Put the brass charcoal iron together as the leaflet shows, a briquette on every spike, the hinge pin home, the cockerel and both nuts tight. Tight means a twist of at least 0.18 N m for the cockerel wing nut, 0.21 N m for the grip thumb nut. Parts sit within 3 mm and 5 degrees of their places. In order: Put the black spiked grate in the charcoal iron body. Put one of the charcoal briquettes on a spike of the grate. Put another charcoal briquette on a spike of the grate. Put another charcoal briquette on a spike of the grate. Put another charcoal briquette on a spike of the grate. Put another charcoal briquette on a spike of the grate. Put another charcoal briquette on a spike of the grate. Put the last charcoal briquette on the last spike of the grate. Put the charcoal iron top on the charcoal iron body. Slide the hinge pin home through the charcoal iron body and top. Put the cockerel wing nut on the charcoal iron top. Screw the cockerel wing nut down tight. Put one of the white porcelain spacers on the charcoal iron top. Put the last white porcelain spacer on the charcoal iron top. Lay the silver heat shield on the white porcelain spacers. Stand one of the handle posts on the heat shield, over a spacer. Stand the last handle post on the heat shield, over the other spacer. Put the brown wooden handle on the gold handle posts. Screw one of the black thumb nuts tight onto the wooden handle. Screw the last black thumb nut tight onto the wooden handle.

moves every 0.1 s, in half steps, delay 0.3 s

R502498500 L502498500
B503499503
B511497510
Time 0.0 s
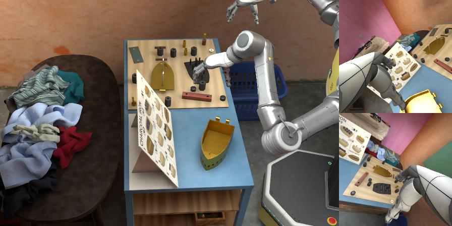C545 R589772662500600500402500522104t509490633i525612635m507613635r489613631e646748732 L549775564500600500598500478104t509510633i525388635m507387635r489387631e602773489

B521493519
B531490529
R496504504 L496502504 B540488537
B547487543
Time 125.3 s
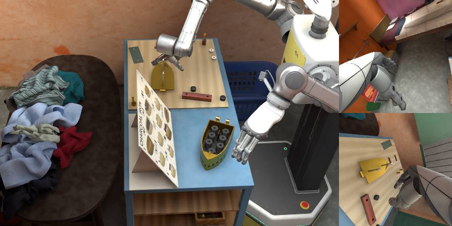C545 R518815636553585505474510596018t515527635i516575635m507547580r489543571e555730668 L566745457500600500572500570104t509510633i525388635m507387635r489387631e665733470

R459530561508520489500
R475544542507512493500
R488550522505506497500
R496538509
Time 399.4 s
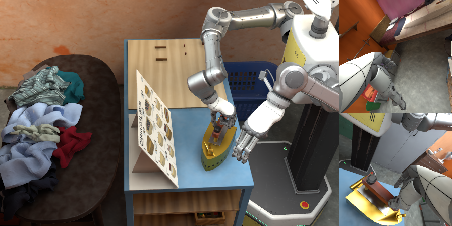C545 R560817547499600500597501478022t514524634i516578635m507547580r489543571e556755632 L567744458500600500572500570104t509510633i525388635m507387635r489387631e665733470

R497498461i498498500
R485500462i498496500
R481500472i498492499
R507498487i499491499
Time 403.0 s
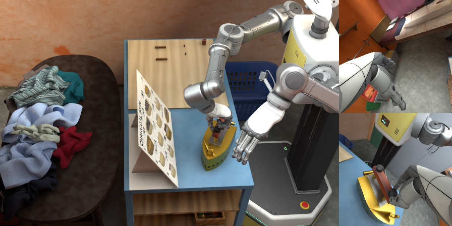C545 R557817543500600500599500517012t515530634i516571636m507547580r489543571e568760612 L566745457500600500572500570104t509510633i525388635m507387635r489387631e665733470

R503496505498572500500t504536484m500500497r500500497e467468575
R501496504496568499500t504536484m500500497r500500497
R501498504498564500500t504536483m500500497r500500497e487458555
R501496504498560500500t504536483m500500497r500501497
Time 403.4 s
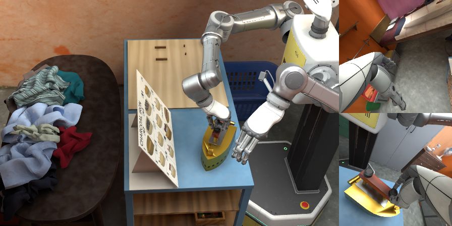C545 R557818543499600501594501467009t516533633i518569635m507547577r489543568e558755629 L566745457500600500572500570104t509510633i525388635m507387635r489387631e665733470

R501496504498554498500t504536483m500500497r500501497e502450529
R501496504498550500500t504536483m500500497r500501497
R501498504498546500500t504537483m500500497
R501496504498534500500t504537483m500501497r500501498
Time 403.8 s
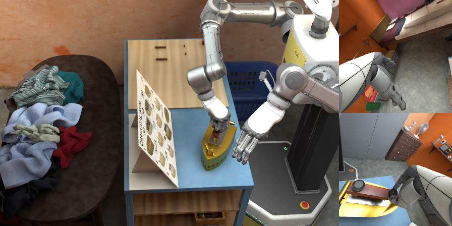C545 R557818543499600501571501429009t516533633i517569635m507547573r489544564e555746640 L566745457500600500572500570104t509510633i525388635m507387635r489387631e665733470

R499496504498518500500t505537483i506464482r500502499
Rt504536483m500501499
R497496504t504536483
Rt505536484
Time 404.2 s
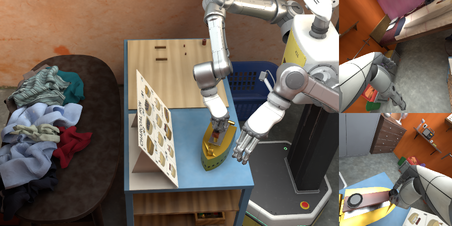C545 R557818543501600501547500412009t516532633i517568635m507547569r489545561e557736644 L567745457500600500572500570104t509510633i525388635m507387635r489387631e665733470

R502498502500500500500t505536484
Rt505536484
Rt505536484
Rt505536484
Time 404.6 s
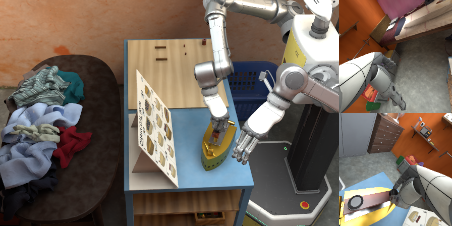C545 R557818543501600500545500411009t516533633i518568635m507548568r489547560e557735644 L566745457500600500572500570104t509510633i525388635m507387635r489387631e665733470

R502498502500500500500t505536484
Rt505536484
Rt505536484
Rt505536484
R502498502500500500500t505536484
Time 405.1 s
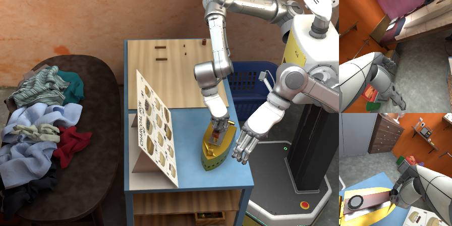C545 R557818543501600500546500411009t516533633i518568635m507548568r489547560e557736644 L566745457500600500572500570104t509510633i525388635m507387635r489387631e665733470

Rt505536484
Rt505536484
Rt505536484
Rt504529489i504470487
R500496502500504502500t501512497i501488497
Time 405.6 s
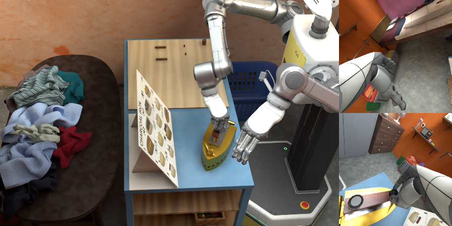C545 R557818543502600500546500411009t516533633i518568635m507548568r489547560e557736644 L566745457500600500572500570104t509510633i525388635m507387635r489387631e665733470

R500496502t500499500i499500500
R500496502500504502500i499500500
R498498502500502502500i500500499
Rt500500499i500500499
R500498502t500498500i500502500
Rt499493500i499506500m500499503r500499503
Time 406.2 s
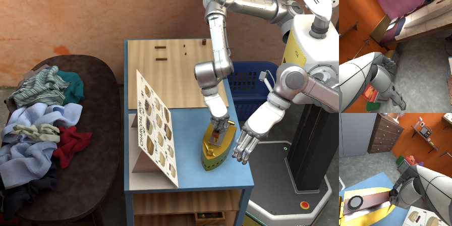C545 R557817543501600500545500410013t515530634i518570636m507548568r489547560e557735644 L567745457500600500572500570104t509510633i525388635m507387635r489387631e665733470

Rt499493500i499508500m500499506r500498506
Rt499496501m500498508r500497507
Ri499501500m499500507r500499506
Ri499498500m499500505r500499504
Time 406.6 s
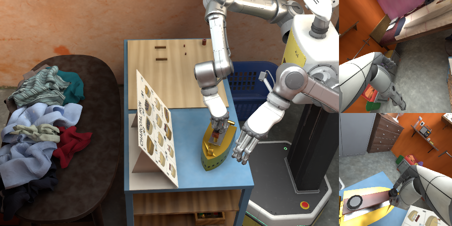C545 R557817543500600500544500410017t515528633i518574635m507548569r489546561e557735644 L566745457500600500572500570104t509510633i525388635m507387635r489387631e665733470

Rm500501503r500500503
hold
Rm500500501
Rm500500501
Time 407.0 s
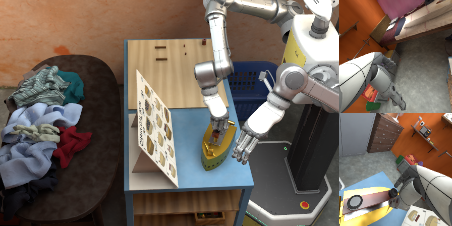C545 R557817543500600500544500410023t514524634i516579635m506547578r489544569e557735644 L566745457500600500572500570104t509510633i525388635m507387635r489387631e665733470

hold
R502498502500496500500
R502498502500466500500
R502500502500432500500e479594471
R500500502500414500500
R502498500500408500500e512582419
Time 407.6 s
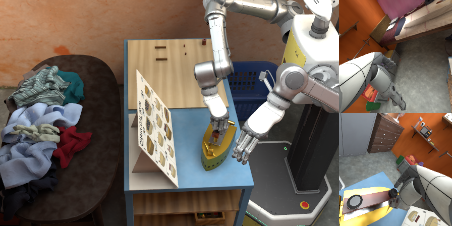C545 R557817543500600500547500412022t514524634i516578635m507547580r489544571e557735644 L566745457500600500572500570104t509510633i525388635m507387635r489387631e665733470

R504498503502408500500
R506498503502408500500e548544389
R506500503502408500500
R504498503502412500500
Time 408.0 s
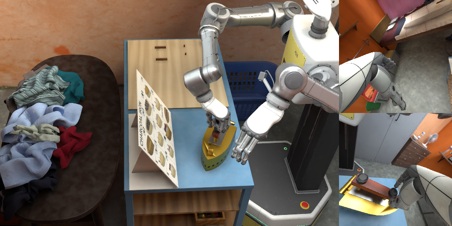C545 R556817543500600499589500455022t514524634i516578635m507547580r489544571e555753636 L566745457500600500572500570104t509510633i525388635m507387635r489387631e665734470

R506500503502440498500
R505500505
hold
R501498506502500502500
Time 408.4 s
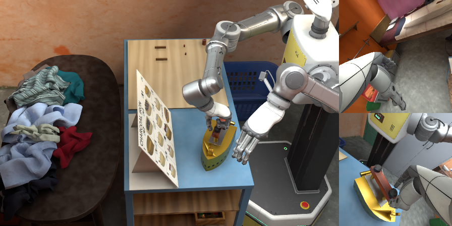C545 R557817543500600499599500516022t514524634i516578635m507547580r489544571e565760616 L566745457500600500572500570104t509510633i525388635m507387635r489387631e665733470

hold
hold
hold
hold
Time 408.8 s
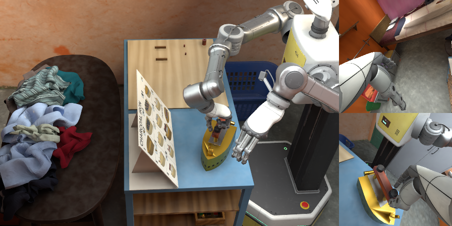C545 R557818543501600500598499521022t514524634i516578635m507547580r489544571e568761611 L566745458500600500572500570104t509510633i525388635m507387635r489387631e665733470

Rt501504500i500498500
R504496503500500502500t501506500i500496500
Ri500496500
R504498503t501505500i500496500
Rt501505500i500496500
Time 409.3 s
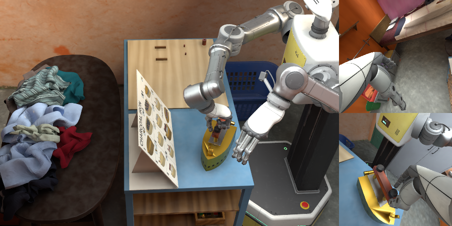C545 R557818543500600500598500521021t514525634i516577635m507547580r489544571e569761611 L566745457500600500572500570104t509510633i525388635m507387635r489387631e665733470

Ri500496500
Rt500499500i500495500
Rt501507498i501494499
R504498503500512500500t502523492i503480493m500500498r500500498
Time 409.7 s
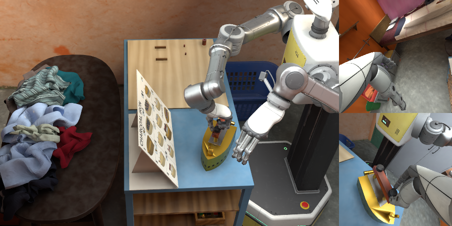C545 R557817542499600500598500521012t515531635i516573635m507547580r489544571e569761611 L566745457500600500572500570104t509510633i525388635m507387635r489387631e665733470

R504498503500540500500t504536485i505468486m500500496r500500497e473492535
R501498504498562500500t505540481i506464482r500500497
R501496506498568500500t505540482i505465483m500500497r500500497e452480576
R503496507498566500500t505539482m500500497r500500497
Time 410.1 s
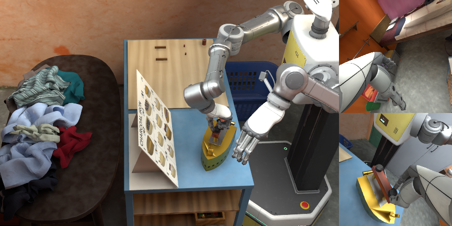C545 R557818542500600501599500515009t516533634i517569635m507547579r489544570e568761612 L566745457500600500572500570104t509510633i525388635m507387635r489387631e665733470

R503496505498562500500t505539481m500500497r500500497
R501496504498556500500t506540481m500500497r500500497
R501496504498552500500t506540481i505467484m500500497r500501497e483472548
R501496504498540500500t506540481m500500497r500501497
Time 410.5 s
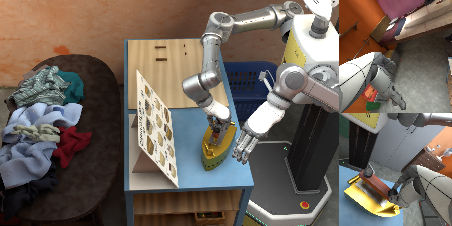C545 R557818542499600501595501469009t516532634i518568635m507547574r489544566e559757626 L566745457500600500572500570104t509510633i525388635m507387635r489387631e665733470

R501496504498524500500t506540481m500500497
Rt506541481m500501498r500501498
Rt506541481m500501498
Rt506540481m500501499r499502499
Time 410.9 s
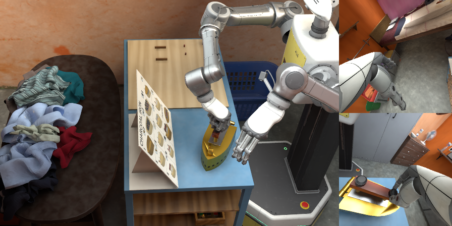C545 R557818543500600501582501443009t515532634i518568635m507547570r489545562e555752636 L566745457500600500572500570104t509510633i525388635m507387635r489387631e665733470

R502498500500500500500t506540481m500501499
Rt506540481
Rt506540481
Rt506540481
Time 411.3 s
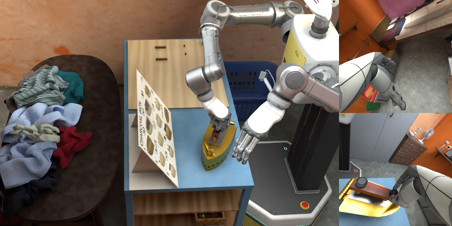C545 R557818543500600501581500441009t516533634i517568635m507548568r489547560e554751638 L566745458500600500572500570104t509510633i525388635m507387635r489387631e665733470

Rt504528490i504477491
R498496498t501507499i501494499
R498494498500502502500t500499500i499500500
R498496498i499500500
Rt500500499i499500499
Ri500500499
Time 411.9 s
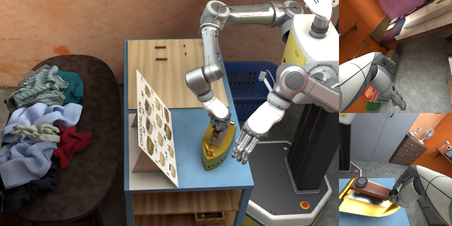C545 R557818543500600501581500441010t515532634i518568635m507549568r488547560e554751638 L566745457500600500572500570104t509510633i525388635m507387635r489387631e665733470

Rt500498499i500502499
Rt499492500i500507500m500499505r500498504
Ri499510500m500498508r501497507
Rt499496500i499507501m500498508r501497507
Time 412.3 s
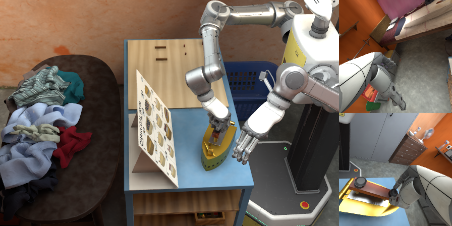C545 R557818543500600501580501441014t515529634i517571635m507549568r488547560e555751637 L566745457500600500572500570104t509510633i525388635m507387635r489387631e665733470

Ri499501501m500500506r500499506
Rt500501500i500497500m500500504r500500504
Ri500497500m500500503
hold
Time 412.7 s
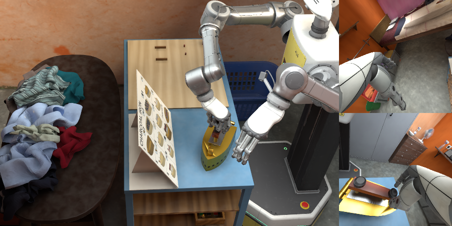C545 R557818542499600501580501441025t514523634i516581635m507547575r489544567e555751637 L566745457500600500572500570104t509510633i525388635m507387635r489387631e665733470

Rr500500501
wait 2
R504498503498470500500
R504498503498438500500e521540433
R502500500500422500500
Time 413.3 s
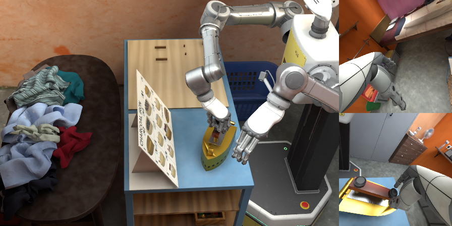C545 R557818543499600501580501441023t514523634i516578636m507547580r489544571e555751637 L566745457500600500572500570104t509510633i525388635m507387635r489387631e665733470

R502498500502420500500
R506498503502420500500
R505498505502426500500e568516401
R505500505502452500500
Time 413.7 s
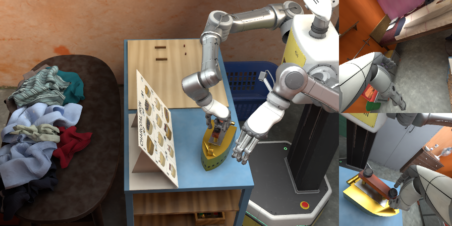C545 R556817542499600499598500479023t514523634i516578636m507547580r489544571e558757628 L566745457500600500572500570104t509510633i525388635m507387635r489387631e665733470

hold
hold
hold
Rt500501500i500498500
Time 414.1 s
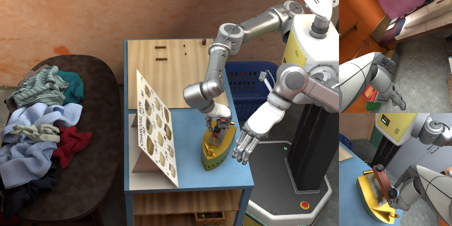C545 R557818542500600500598500521023t514523634i516578636m507547580r489544571e568760612 L567745457500600500572500570104t509510633i525388635m507387635r489387631e665733470

R504496503t501504500i500495500
Ri500495500
Rt501504500i500495500
Rt501504500i500494500
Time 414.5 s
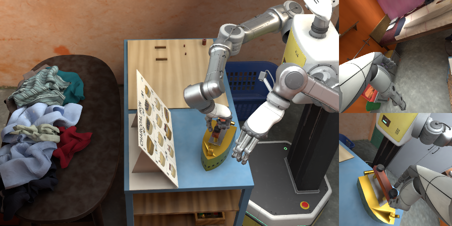C545 R557818543500600500598500521022t514524634i516577636m507547580r489544571e569760611 L566745457500600500572500570104t509510633i525388635m507387635r489387631e665733470

Ri500494500
Rt501504500i500499499
Rt501504500i500500499
R501498504500504500500t500506499i501490498
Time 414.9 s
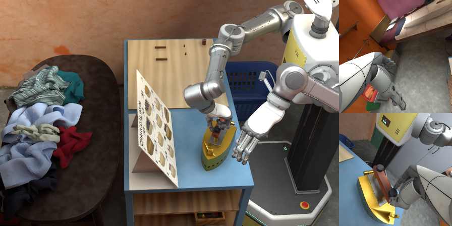C545 R557817542500600500598500521014t515529634i516572636m507547580r489544571e569760611 L566745457500600500572500570104t509510633i525388635m507387635r489387631e665733470

R503498505500528500500t502520494i504474492m500500498r500500497
R503498505500556502500t503527490i506467488m500500496
R501498506500568500500t503531487i506466485r500500497e451488572
R499498506498568500500t504535485i507465484m500500497r500500497
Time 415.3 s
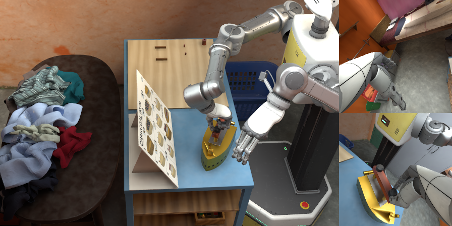C545 R557817542500600500598500518011t515531634i516571636m507547580r489544571e569760611 L566745457500600500572500570104t509510633i525388635m507387635r489387631e665733470

R499496504498564500500t504538483i507462481m500500497r500500497e465478564
R500496502498558500500t504537483i507462481m500500497r500500497
R500496500498552500500t504537483m500500497r500501497
R500496502498546500500t504538482m500500497r500501497e488472542
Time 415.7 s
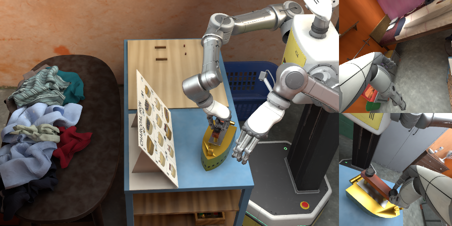C545 R557818543499600501596501473009t516532634i517568635m507547575r489544567e559758625 L566745458500600500572500570104t509510633i525388635m507387635r489387631e665733470

R498496502498530500500t505539482m500500497r500501497
Rt505539482i505464481m500500497
R500498500500498500500t505537483m500501498r500501498
Rt505537483m500501498
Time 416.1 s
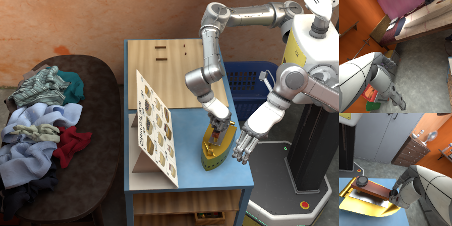C545 R557818543500600502582501443008t516532634i518566635m507547571r489545563e555752636 L566745458500600500572500570104t509510633i525388635m507387635r489387631e665733470

R500498500t505536483m500502499r500501499
Rt505537483
Rt505537483
Rt505537483
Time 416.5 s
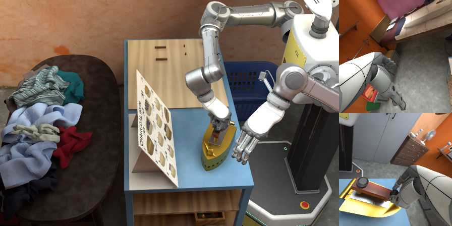C545 R558818544501600502582500443008t516533634i518566635m507548568r489546560e555752637 L566745457500600500572500570104t509510633i525388635m507387635r489387631e665733470

R502498502500500500500t505537483
Rt505537483
Rt505537483
Rt505537483
R502498502t506537483i506465482
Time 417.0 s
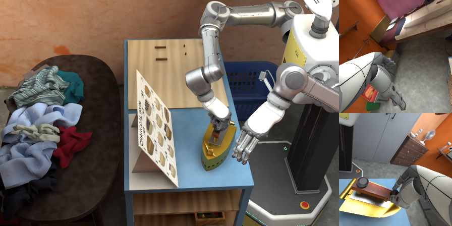C545 R558818544501600502582500443008t516533633i518566635m507549568r489546560e554752637 L566745457500600500572500570104t509510633i525388635m507387635r489387631e665733470

Rt506537483
R502498502t506537483
Rt506537483
Rt506537483i507466483
Rt503520493i503482493
R498498498t500499500i500499500
R498498498500502502500i500501500
hold
Rt500501500
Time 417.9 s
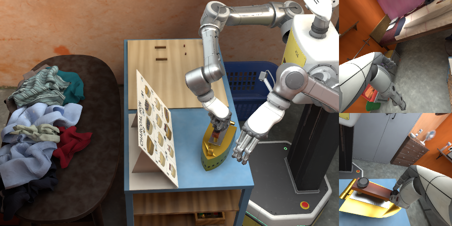C545 R558818544501600502582500443009t516533634i517566635m507549568r489546560e554752638 L566745457500600500572500570104t509510633i525388635m507387635r489387631e665733470

R500498500t500500499i500500499
Rt499496500i499504500m500500501r500500501
Rt499492500i499509500m500501504r500498505
Rt499492500i500510500m500498508r500497507
Rt499497500i500505500m499500506r500498507
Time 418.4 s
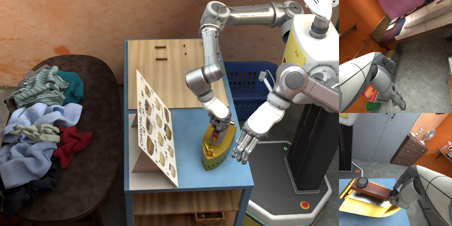C545 R558818544500600502582501443012t515530634i517569635m507549568r489546560e555752637 L566745457500600500572500570104t509510633i525388635m507387635r489387631e665733470

Rm499499506r500499505
Rm500499505r500500504
hold
hold
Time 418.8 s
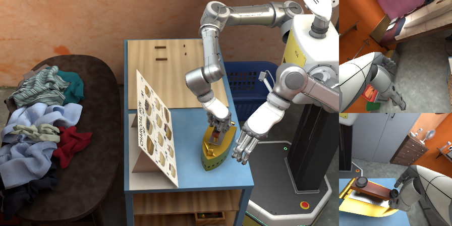C545 R557818543500600502582501443025t514522634i516579635m507548575r489544567e555752637 L566745457500600500572500570104t509510633i525388635m507387635r489387631e665733470

hold
hold
R502498500500470500500
R500498500498440500500e524540431
R501500496498426500500
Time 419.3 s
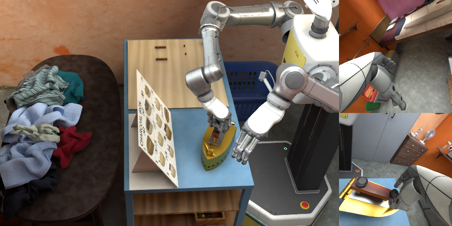C545 R557818543500600502582501443023t514523634i516578635m507547580r489544571e555752637 L566745457500600500572500570104t509510633i525388635m507387635r489387631e665733470

R501498496498424502500
R500498498500424502500
R500496500500428502500e571516398
R504498501502454500500
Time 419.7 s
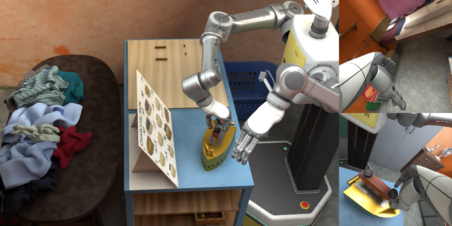C545 R557818542500600500598500480023t514523634i516578635m507547580r489544571e558757627 L566745457500600500572500570104t509510633i525388635m507387635r489387631e665733470

R504498503502482500500
hold
hold
hold
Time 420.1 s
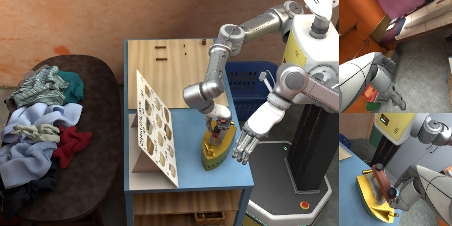C545 R557818541500600499598500520023t514523634i516578635m507547580r489544571e569761611 L567745457500600500572500570104t509510633i525388635m507387635r489387631e665733470

R506498503
R507498503t500502500i500498500
R509498506500498502500t501504500i500496500
R507498507
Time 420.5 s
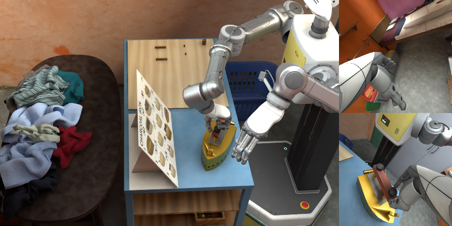C545 R556818542500600500598500520023t514523634i516578635m507547580r489544571e570761610 L566745457500600500572500570104t509510633i525388635m507387635r489387631e665733470

Rt501503500i500496500
Rt501503500i500496500
Ri500496500
Rt501503500i500496500
